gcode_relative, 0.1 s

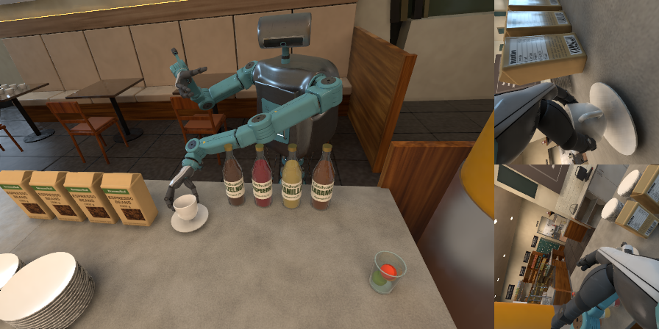R 476 -33 450, -34 92 17, 82 38 -43, 96, tips 15 -12 123, 21 106 124, 4 106 125. L 691 124 74, 19 78 -60, -97 24 0, 70, tips 15 -5 125, 21 -88 126, 4 -92 125. Camera 826 798 685, -43 -69 -58, -80 59 -9

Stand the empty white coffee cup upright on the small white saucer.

T2 G91 G1 X0.0 Y0.0 Z0.0 A0.0 B0.0 C0.0 S55.7
